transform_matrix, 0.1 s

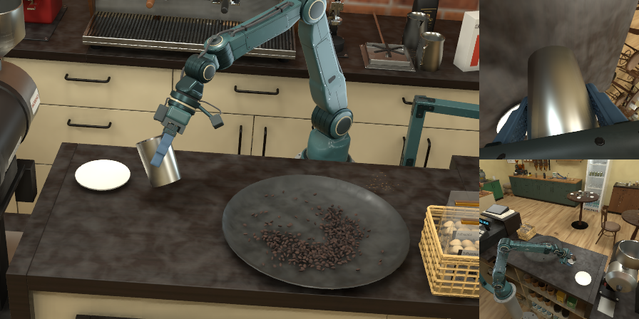R 383 -421 96, 47 -37 -80, 88 13 46, 73. Camera 1856 -259 1019, -85 1 -53, -3 100 6
matrix: 0.068 0.878 0.474 0.383 0.918 0.131 -0.374 -0.421 -0.390 0.460 -0.798 0.096; gripper: 0.073

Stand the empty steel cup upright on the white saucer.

matrix: 0.009 0.929 0.371 0.367 0.858 0.183 -0.480 -0.464 -0.513 0.323 -0.795 0.096; gripper: 0.063
